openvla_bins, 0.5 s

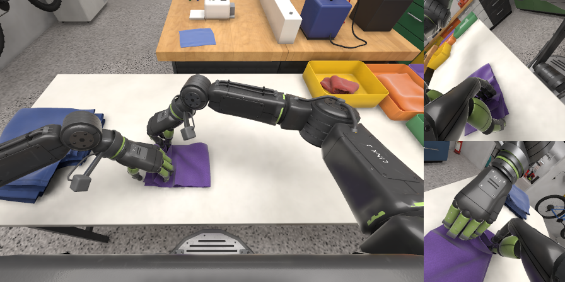R -145 12 566, -3 57 82, -100 2 -5, 0, tips 14 43 126, 21 53 126, 4 52 126, -13 47 122, -28 49 109. L -172 106 519, -9 58 81, -99 -2 -10, 57, tips 15 -11 124, 21 -83 125, 4 -82 125, -13 -83 122, -28 -85 110. Base. Head 0 55. Camera 509, 0 -57 -82

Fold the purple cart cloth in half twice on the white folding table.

126 125 123 128 132 123 1 128 128 128 128 128 128 128 128 128 128 128 128 128 128 128 128 128 128 128 128 128 149 128 128 128 129 128 129 128 128 128 128 128 128 128 128 128 128 128 128 128 128
